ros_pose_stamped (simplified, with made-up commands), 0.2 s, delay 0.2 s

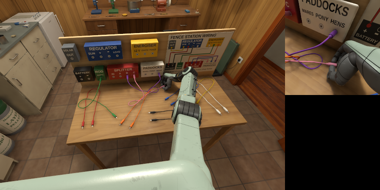R 274 750 -2, -37 -4 -93, -13 99 1, 2, tips 23 39 128, 24 68 131, 8 52 89, -13 48 79. Base. Head 83 48. Camera 39 78 683, 8 66 -74, 99 -12 0
pose: {position: {x: 0.2739, y: 0.7501, z: -0.0024}, orientation: {x: 0.064, y: -0.980, z: 0.009, w: 0.187}}
gripper: {position: 0.0019}
thumb: {thumb_x: 0.0226, thumb_y: 0.0389, thumb_z: 0.1283}
index: {index_x: 0.0245, index_y: 0.0676, index_z: 0.1310}
middle: {middle_x: 0.0081, middle_y: 0.0522, middle_z: 0.0892}
ring: {ring_x: -0.0133, ring_y: 0.0485, ring_z: 0.0795}
base: {forward: 0.0000, left: 0.0000, turn_left: 0.000}
head: {pan: 1.452, tilt: 0.839}

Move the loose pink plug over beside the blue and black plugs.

pose: {position: {x: 0.2733, y: 0.7458, z: -0.0003}, orientation: {x: 0.064, y: -0.980, z: 0.010, w: 0.188}}
gripper: {position: 0.0000}
thumb: {thumb_x: 0.0226, thumb_y: 0.0449, thumb_z: 0.1259}
index: {index_x: 0.0256, index_y: 0.0626, index_z: 0.1273}
middle: {middle_x: 0.0081, middle_y: 0.0523, middle_z: 0.0826}
ring: {ring_x: -0.0133, ring_y: 0.0485, ring_z: 0.0734}
